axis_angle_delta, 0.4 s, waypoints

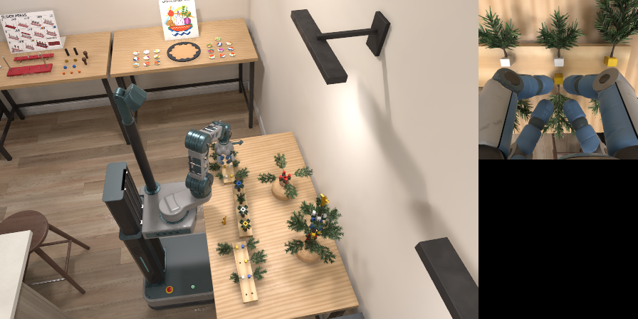R 363 303 97, 0 0 -100, -68 -73 0, 24, tips 0 -21 158, 21 0 158, 0 22 157, -22 0 157. Base. Camera 303 -984 1665, 7 63 -77, 99 -12 -1

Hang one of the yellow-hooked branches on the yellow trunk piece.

position: -0.4 -0.2 -5.2; rotation: 0.26 0.20 -0.94 0.1; gripper: 2.4; thumb: 0.0 0.0 0.0; index: 0.1 0.0 0.0; middle: 0.0 0.0 0.0; ring: 0.0 0.0 0.0
base: 0.0 0.0 0.0
